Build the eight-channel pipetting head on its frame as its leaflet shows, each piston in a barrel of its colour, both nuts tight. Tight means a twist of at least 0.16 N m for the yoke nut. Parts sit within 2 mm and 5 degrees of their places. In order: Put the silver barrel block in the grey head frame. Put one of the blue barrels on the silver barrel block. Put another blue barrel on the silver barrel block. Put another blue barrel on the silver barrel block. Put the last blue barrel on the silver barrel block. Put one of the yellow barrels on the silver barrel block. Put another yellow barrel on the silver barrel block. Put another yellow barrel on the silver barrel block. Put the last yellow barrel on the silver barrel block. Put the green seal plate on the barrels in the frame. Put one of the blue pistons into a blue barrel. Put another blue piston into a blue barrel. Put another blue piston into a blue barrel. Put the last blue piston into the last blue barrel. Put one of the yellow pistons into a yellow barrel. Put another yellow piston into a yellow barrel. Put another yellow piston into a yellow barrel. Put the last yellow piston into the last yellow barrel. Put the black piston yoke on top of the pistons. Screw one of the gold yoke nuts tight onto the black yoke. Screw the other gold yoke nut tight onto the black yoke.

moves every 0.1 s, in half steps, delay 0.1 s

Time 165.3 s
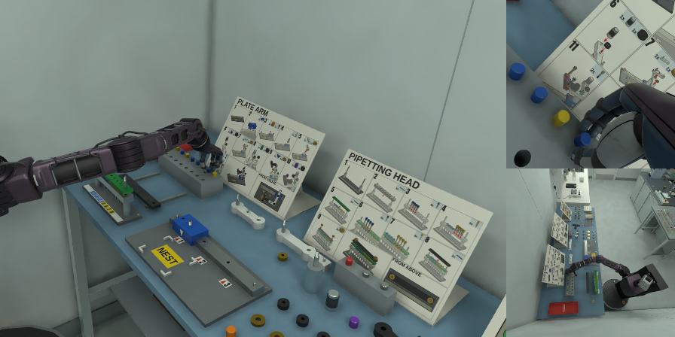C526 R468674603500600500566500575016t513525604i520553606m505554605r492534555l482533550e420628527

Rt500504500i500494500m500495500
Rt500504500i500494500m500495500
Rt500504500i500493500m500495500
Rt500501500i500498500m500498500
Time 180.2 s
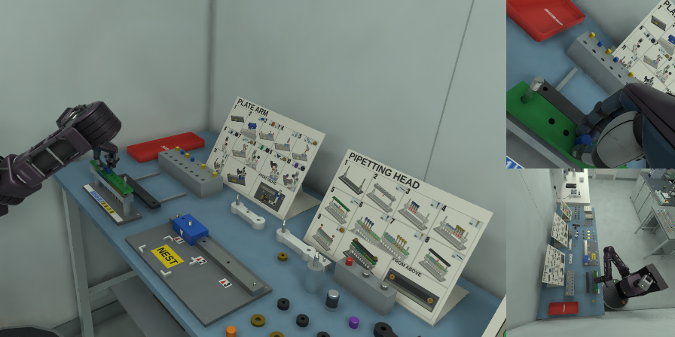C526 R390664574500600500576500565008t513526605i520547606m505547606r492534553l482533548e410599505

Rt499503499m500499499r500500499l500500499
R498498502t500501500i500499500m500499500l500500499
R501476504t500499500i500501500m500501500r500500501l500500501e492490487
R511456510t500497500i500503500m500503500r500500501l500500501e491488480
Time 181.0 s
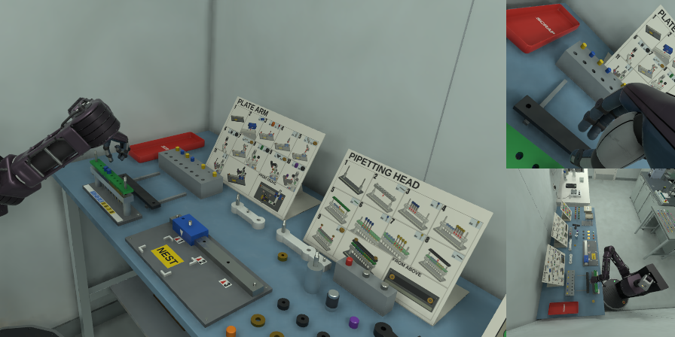C526 R400658581500600500574500567022t512520605i520555606m505555606r492534554l482533549e410599504

R589514573502494498500i500502500r500500501e525544536
R587514571502494498500l500500501e525546540
R589514571502494498500e524552544
R589514573500494498500
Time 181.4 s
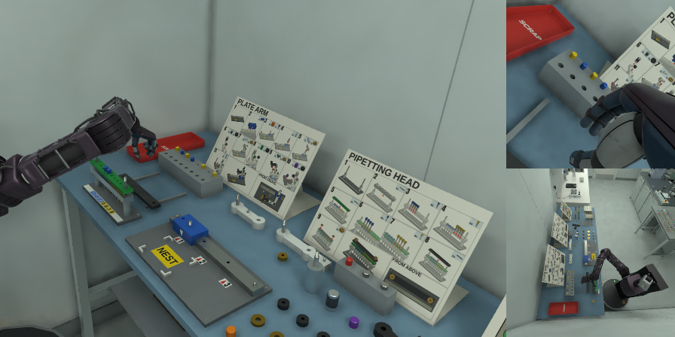C526 R418661595500600500572501570026t512520605i520558606m505558606r492533555l482533550e414607512

R589516573500494498500
R587514571502494498500
R587514571502494498500
R587516571502494498500
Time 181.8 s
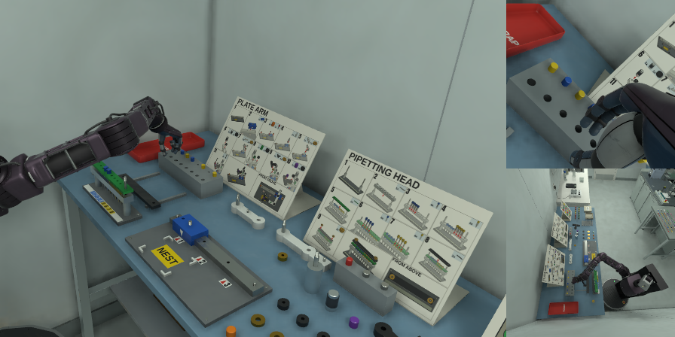C526 R436664610500600499569501573025t512520605i520558606m505558606r492533555l482533550e416614523

R576524563
R561534553502496498500
R536542531
R514542514e495522520
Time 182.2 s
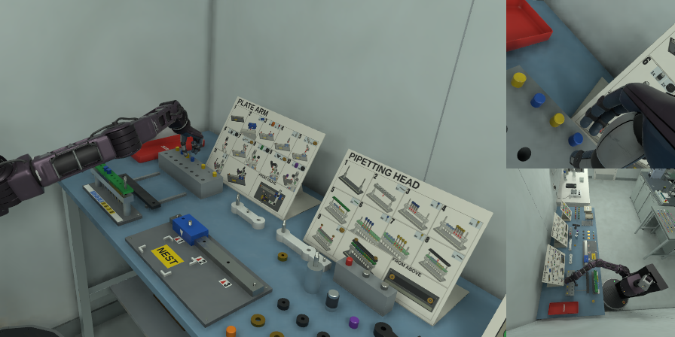C526 R451669621499600499566501575025t512520605i520558606m505558606r492533555l482533550e414624539

R500528502e500506502
R496510499e502504500
hold
hold
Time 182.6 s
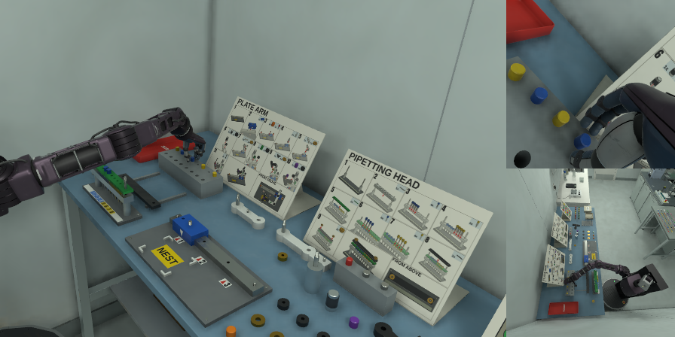C526 R452674622500600500566500575025t512520605i520558606m505558606r492533555l482533550e413627541

hold
Rt500507500i500494500m500494500
hold
Ri500494500m500494500
Rt500506499i500493499m500494499
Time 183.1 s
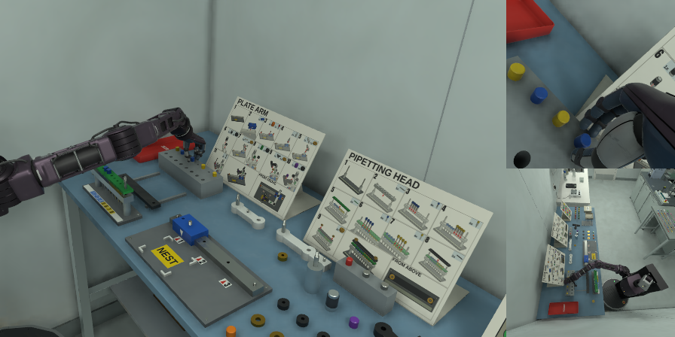C526 R452674622500600500566500575017t512524605i520554606m505554606r492533555l482533550e413627541

Rt500506500i500494500m500494500
Ri500494500m500494500
Rt500501500i500499500m500499500
Rt501504498i499499499m500499498r500500499l500500499
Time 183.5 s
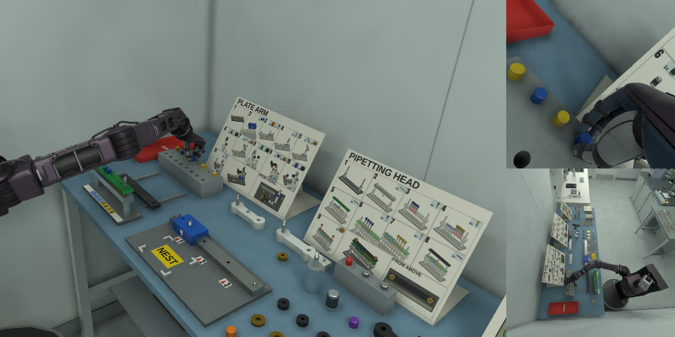C526 R452674622500600500566500575008t512528605i520549606m505549606r492533555l482533550e413627541

R498488500r500501498l500500498
R498468500m500499499
R492446497t500503499
R483434490
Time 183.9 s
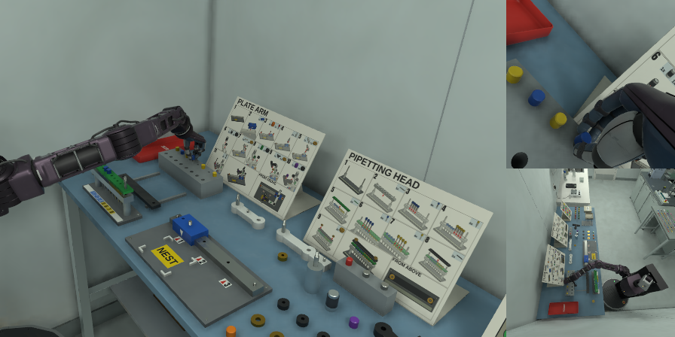C526 R452672622500600500566500575008t513529604i520550606m505549605r492534554l482533549e413626541

R473440478
R462462466
R464486469e510472457
R478496483
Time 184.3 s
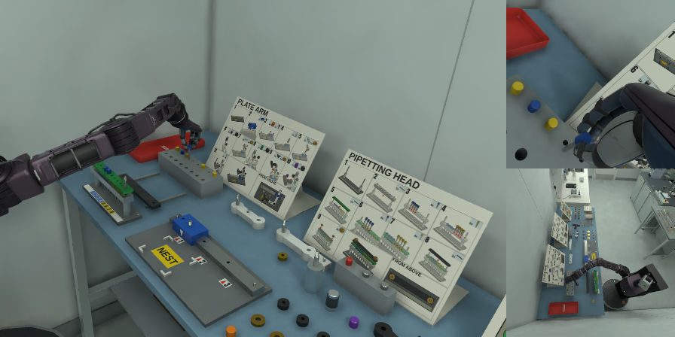C526 R447661619500600500566500575008t513529604i520550606m505549605r492534553l482533548e414620535

hold
hold
hold
hold
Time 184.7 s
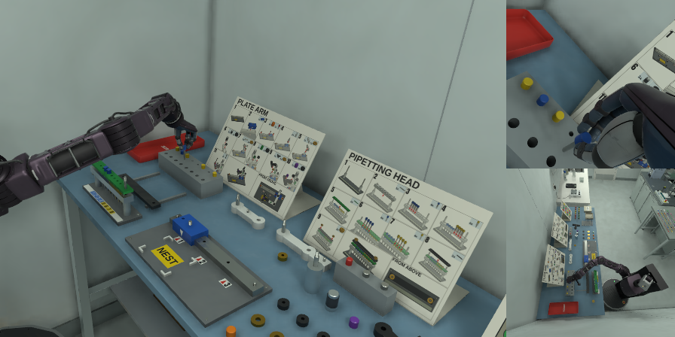C526 R445661617500600500566500575008t513529604i520550606m505549605r492534553l482533548e414618533

hold
R496498499
R496498497
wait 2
R496498499
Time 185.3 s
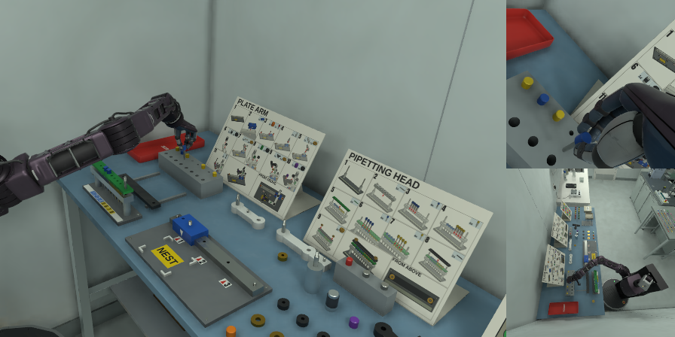C526 R445661616500600500566500575008t513529604i520550606m505549605r492534553l482533548e414618532

hold
R492496497
R476492486
R456486472500502500500
R432478454500504500500
R417474444500506500500e500462441
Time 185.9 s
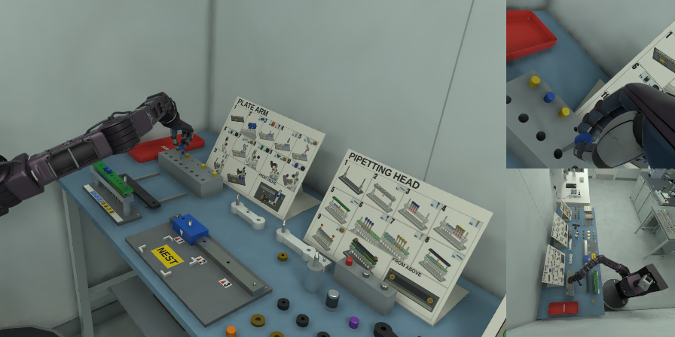C526 R441660614500600500566500575008t513529604i520550606m505549605r492534553l482533548e415616529

R408472438500506500500
R406472438500508502500
R406472438498508502500
R406472438498506502500e488468458
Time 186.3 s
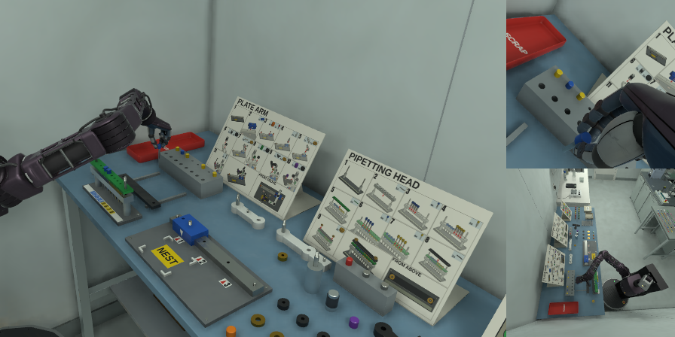C526 R423655602501600501570499572008t513529604i520550606m505549605r492534553l482533548e415609517

R404472438498506500500e481462461
R404472438498506500500e471450464
R404472438498506502500e466450467
R406474438498506502500e460446468
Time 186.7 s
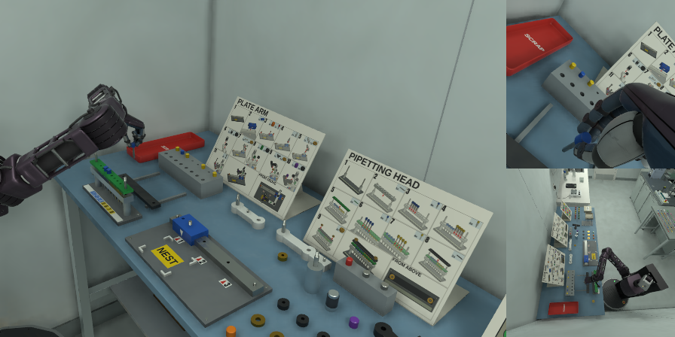C526 R405650590501600501573499569008t513529604i520550606m505549605r492534553l482533548e411601509

R417490446498506502500e461452474
R431510456e470464486
R457530474498502502500
R481538489
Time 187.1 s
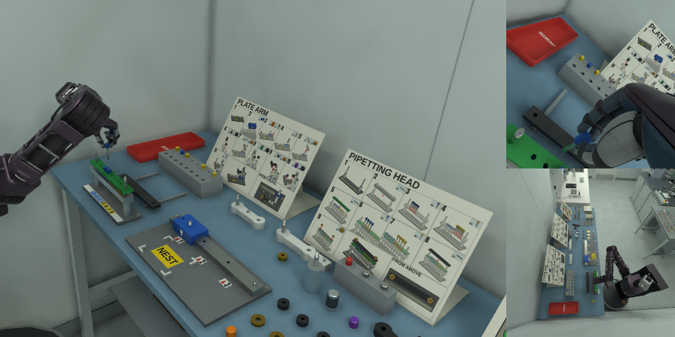C526 R388648579501600501575499566008t513529604i520550606m505549605r492534553l482533548e404592504

R496528499
R500512502
hold
hold
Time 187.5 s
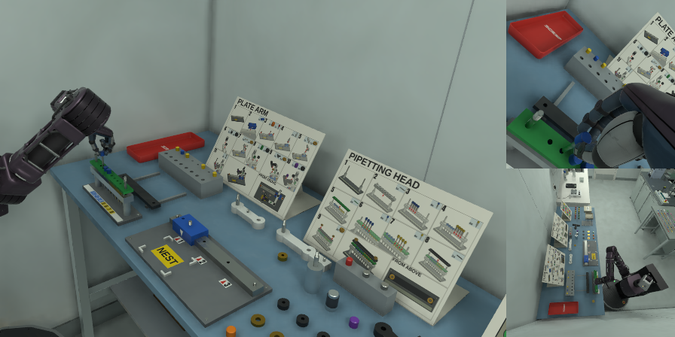C526 R386653577500600500576500566008t513529604i520550606m505549605r492534553l482533548e404592506

hold
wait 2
R500500502
hold
hold
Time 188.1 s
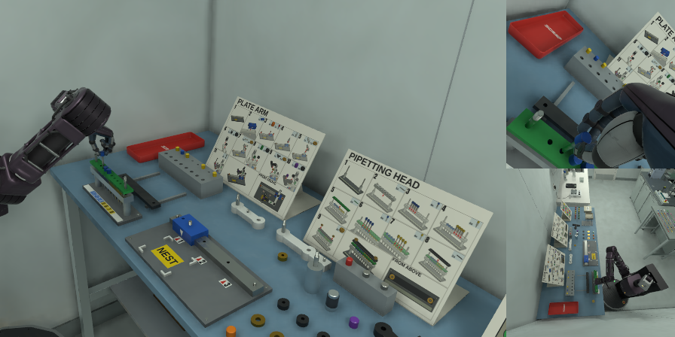C526 R387653577500600500575500566008t513529604i520550606m505549605r492534553l482533548e404592506

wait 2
R496500499
R496506499500502498500
R498512500
R498510500500500500500
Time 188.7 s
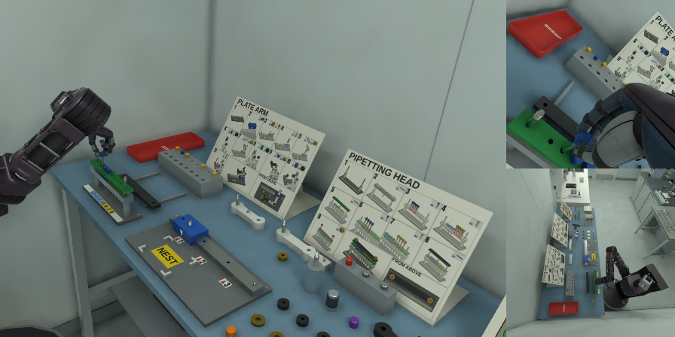C526 R386654577501600500576500565008t513529604i520550606m505549605r492534553l482533548e404592506

hold
hold
R498500502
hold
R498506502
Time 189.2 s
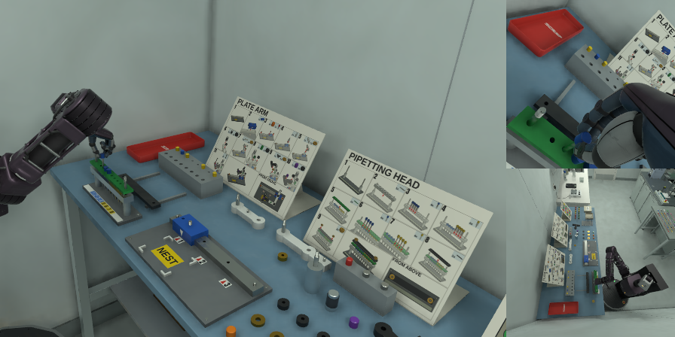C526 R387655577500600500576500565008t513529604i520550606m505549605r492534553l482533548e404593507

R498518500
R498530498
R500536498
R500534500
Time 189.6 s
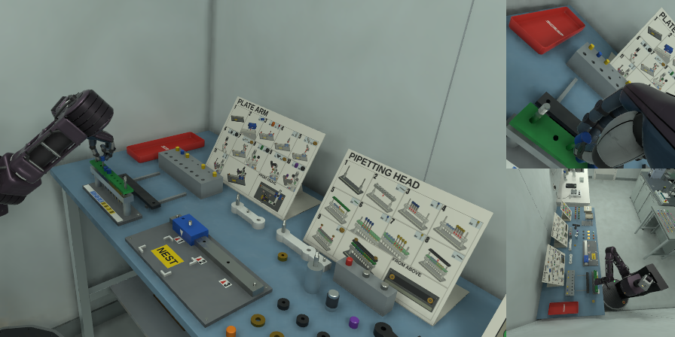C526 R387658577500600500576500565008t513529604i520550606m505549605r492534553l482533548e405594508

R498528500
R498518500
hold
R498502502
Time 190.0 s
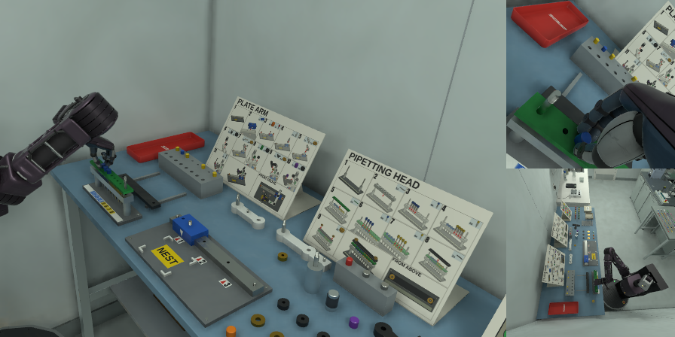C526 R387664577500600500576500565008t513529604i520550606m505549605r492534553l482533548e407596510

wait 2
Rt500502500m500499500r500500499l500500499
R498496502t500501500i500499500m500499500r500500499l500500499
R503476505t500499500i500501500m500501500r500500501l500500501e492490487
R510458514t500497500i500504500m500504500r500500501l500500501
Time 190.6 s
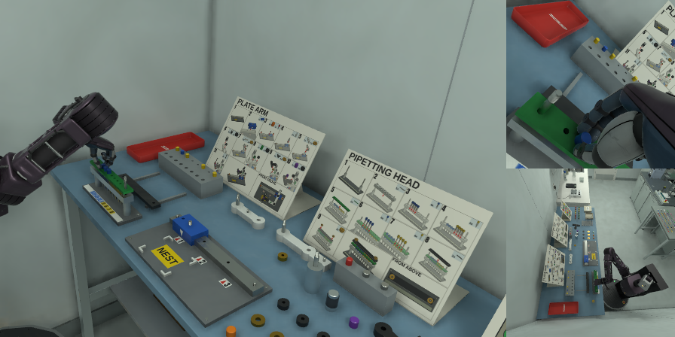C526 R387664577500600500576500565009t512528605i520550606m505549606r492534553l482533548e407596510

R533462539500498500500t500495500i500506500m500506500
R559482567500496500500t501493499i500508500m500508500r500500501
R575502583500494500500t500495500l501500501e515524536
R577512588500494498500t500497500r500500501
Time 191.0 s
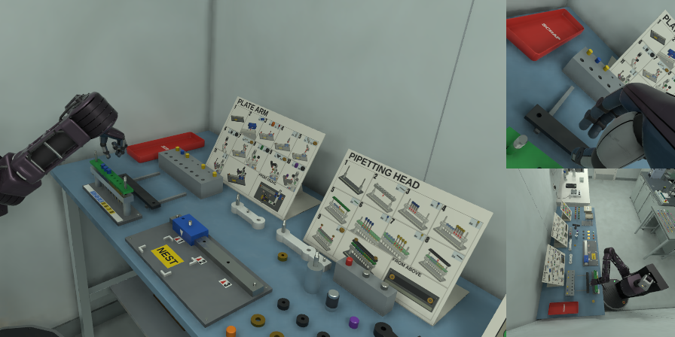C526 R395658586500600500575501567021t512522605i520556606m505556605r492534554l482533549e407596510

R575514585502494498500r500500501e521542549
R575516585502494498500l500500501e523548552
R577514584502494498500e520554555
R577514586502494498500e514552559
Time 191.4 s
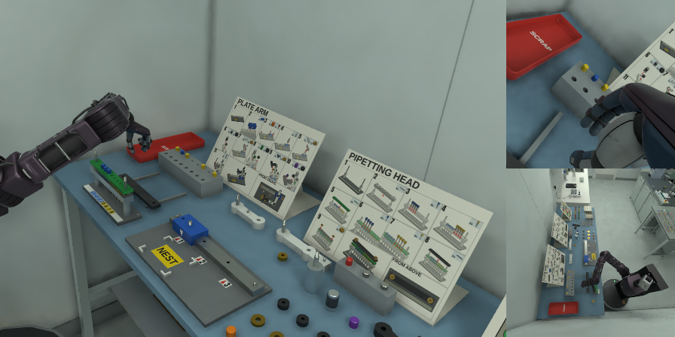C526 R411661603500600500572500570025t512520605i520558606m505558605r492534555l482533550e411603520

R577516586500494498500
R577516586502494498500
R575514585502494498500
R575516585502494498500
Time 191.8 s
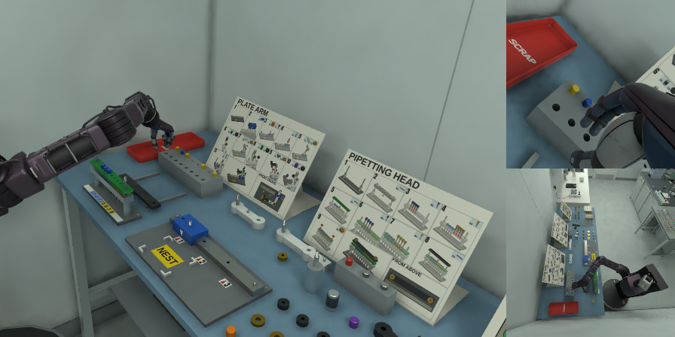C526 R427664620500600499569501573025t512520605i520558606m505558605r492534555l482533550e412613533

R566526576502494498500
R554536562
R531544537
R510542516
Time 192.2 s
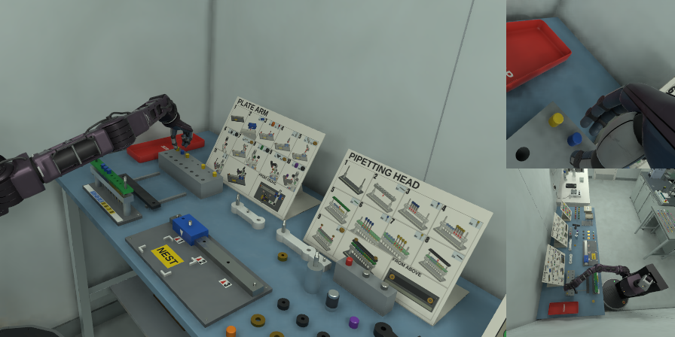C526 R440669634499600500566501575025t512520605i520558606m505558605r492534555l482533550e407625550

R499526504
R498510500
hold
hold
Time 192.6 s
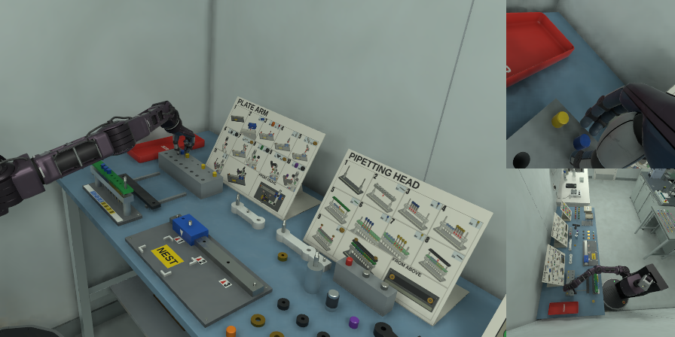C526 R441674635500600500566500575025t512520605i520558606m505558605r492534555l482533550e406629552

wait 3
R496498499
hold
R496498499
hold
hold
Rt500506500i500494500m500495500
hold
Rt500506500i500494500m500495500
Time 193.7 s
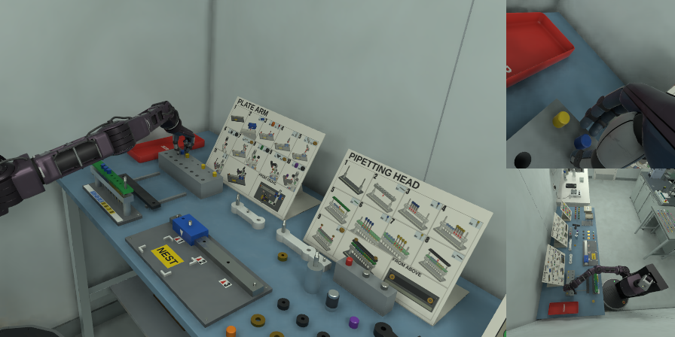C526 R441674635500600500566500575021t512522605i520556606m505556605r492534555l482533550e406629552

Rt500505500i500494500m500495500
Rt500505500i500494500m500495500
Rt500505500i500494500m500495500
Rt500501500i500493500m500494500
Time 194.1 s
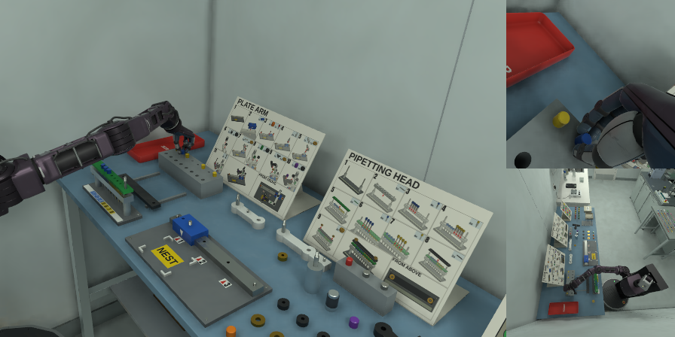C526 R441674635500600500566500575009t512528605i520549606m505550606r492534555l482533550e406629552

Rt500504499i499497499m500498499
R496488499t501505498i499498498r500500499l500500499
R496468499r500500498l500500498
R493446495i500499498e492470497
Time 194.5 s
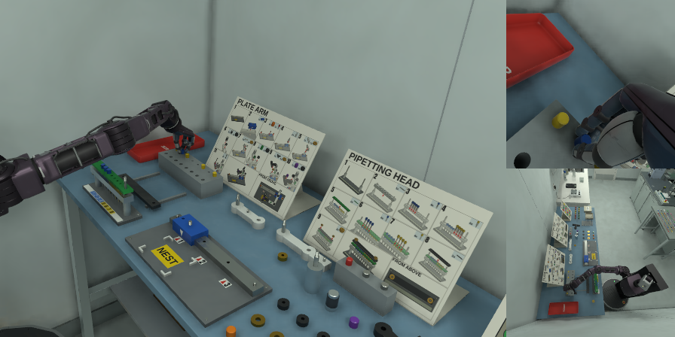C526 R440673635500600500566500575008t512528605i520547607m505549606r492534555l482533550e406629552

R486432488e496458487
R473440478e504454472
R462464468
R466488469
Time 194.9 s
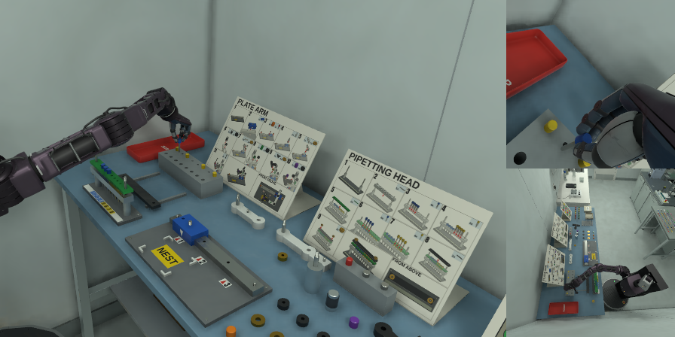C526 R437662633500600501566499575007t513529605i521548606m505549605r492534553l482533548e406621550

R478496481
hold
hold
hold
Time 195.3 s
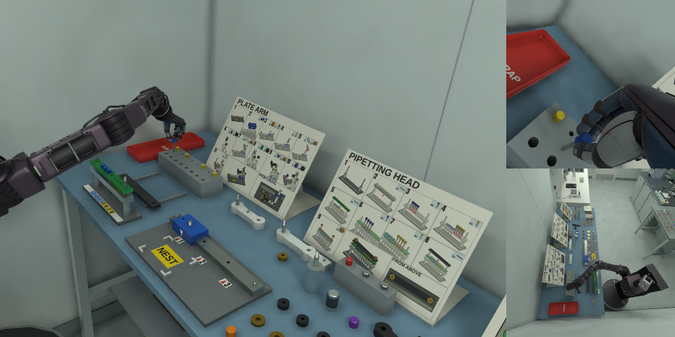C526 R434661629500600501567499575007t513529605i521548606m505549605r492534553l482533548e408617544

R480494483
R461486462500502500500
R440476441500504500500
R427474429500506500500e509454435
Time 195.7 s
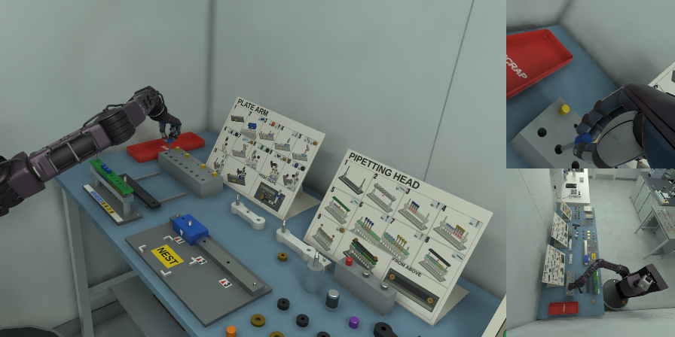C526 R429659625500600501567499574007t513529605i521548606m505549605r492534553l482533548e409615540

R420472424498506500500e503452434
R420472424498506502500e500458439
R418472422498506502500t499504499r500500499l500500499e498464441
R418472422498506502500e496466445
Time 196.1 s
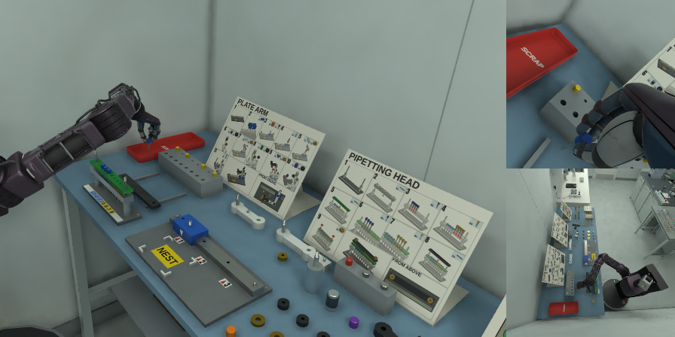C526 R414654610500600501570499571007t513529605i521548606m505549605r492534553l482533548e410606527

R416472422498506500500e489462448
R418472422498506502500e475450450
R418472422498506502500e471450451
R418474424498506502500e464450453
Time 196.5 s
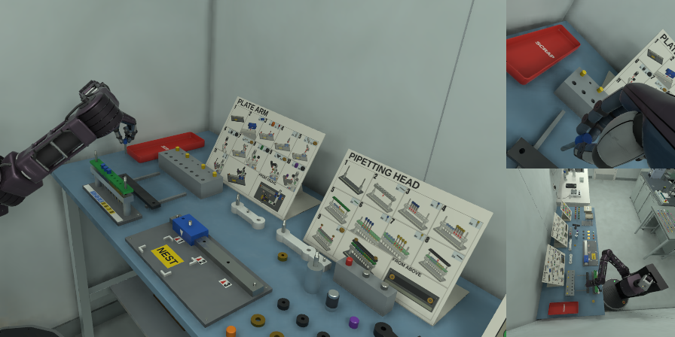C526 R398649594500600501573499568008t512529605i520548606m505550606r492534552l482533547e408598517

R427492431498506500500e463456460
R441512443e471468474
R464528467498502502500
R486538488
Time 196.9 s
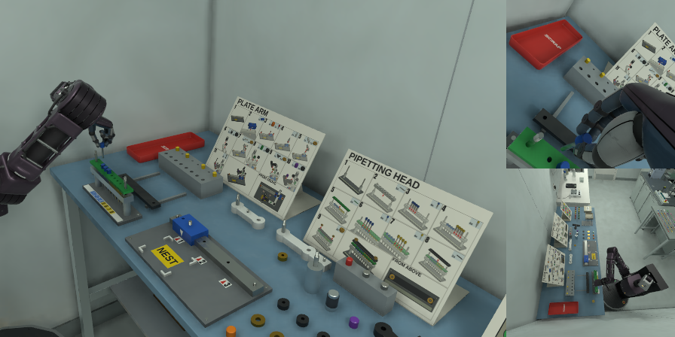C526 R384648581501600500575499566008t512529605i520548606m505550606r492534552l482533547e401590509

R496530499
hold
hold
hold
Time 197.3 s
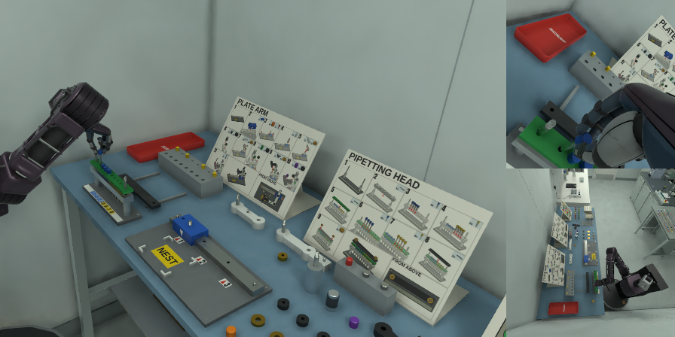C526 R384653581500600500575500566008t512529605i520548606m505550606r492534552l482533547e402590510

hold
R497500504500502500500
R497506504
R498512502
